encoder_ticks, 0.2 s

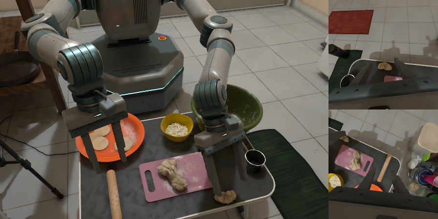R joints 94 14 -74 39 77 -91 10, 862 -188 444, 21 6 -98, 26 -97 0, 56. L joints 87 4 -87 36 60 -66 51, 945 122 340, 54 13 -83, 23 -97 0, 82. Torso joints 74. Camera 1256 -159 964, -71 20 -68, 27 96 1
3117,2206,1205,2497,2924,1016,2156,56,3036,2097,1056,2460,2733,1301,2627,82,74

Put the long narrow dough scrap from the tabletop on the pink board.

3117,2205,1204,2497,2924,1016,2156,56,3030,2098,1056,2458,2732,1309,2621,82,74
